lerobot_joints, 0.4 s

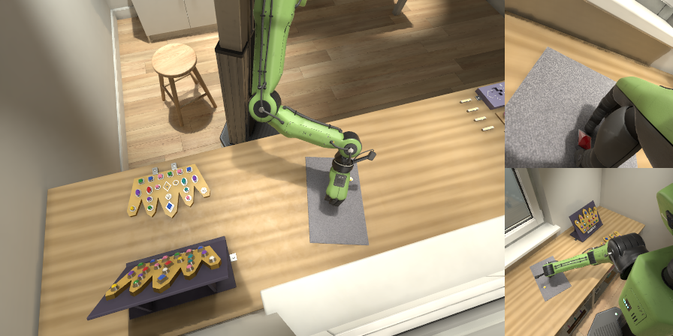R joints -1 36 85 -80 90, 403 -499 19, 4 2 -100, 6 -100 -2, 14, tips 15 27 124, 15 68 125, 6 43 74, -10 40 66. Torso joints 746. Base. Camera 202 -855 882, -12 40 -91, 96 29 0
{"j1.pos": -1.1, "j2.pos": 35.9, "j3.pos": 85.3, "j4.pos": -80.4, "j5.pos": 89.5, "grip.pos": 14, "thumb_x.pos": 15.0, "thumb_y.pos": 27.0, "thumb_z.pos": 124.4, "index_x.pos": 15.5, "index_y.pos": 67.9, "index_z.pos": 125.2, "middle_x.pos": 6.1, "middle_y.pos": 43.3, "middle_z.pos": 73.7, "ring_x.pos": -10.3, "ring_y.pos": 40.1, "ring_z.pos": 65.8, "t1.pos": 745.8, "forward.pos": 0.0, "left.pos": 0.0, "turn_left.pos": 0.0}

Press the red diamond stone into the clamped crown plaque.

{"j1.pos": -1.1, "j2.pos": 35.8, "j3.pos": 85.1, "j4.pos": -80.3, "j5.pos": 89.5, "grip.pos": 6, "thumb_x.pos": 14.8, "thumb_y.pos": 31.9, "thumb_z.pos": 124.6, "index_x.pos": 15.4, "index_y.pos": 63.0, "index_z.pos": 125.5, "middle_x.pos": 6.1, "middle_y.pos": 43.5, "middle_z.pos": 73.6, "ring_x.pos": -9.8, "ring_y.pos": 40.1, "ring_z.pos": 66.3, "t1.pos": 745.7, "forward.pos": 0.0, "left.pos": 0.0, "turn_left.pos": 0.0}
